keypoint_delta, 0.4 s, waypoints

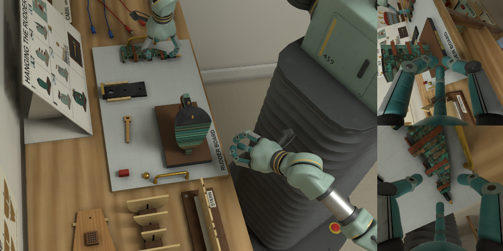R 10 1160 1120, -2 100 9, 75 -4 66, 69, tips 0 -43 147, 37 21 146, -37 21 147. L 238 1115 732, -55 55 63, 79 60 16, 9, tips 0 12 146, 11 -6 147, -11 -6 147. Base. Camera 1215, 7 81 58, 100 -9 0

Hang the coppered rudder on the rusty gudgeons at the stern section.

R498526501498500492504500500t500500500i500501500m499501500 L500500500503503501496497499t500501500i500500500m500500500 B500500500
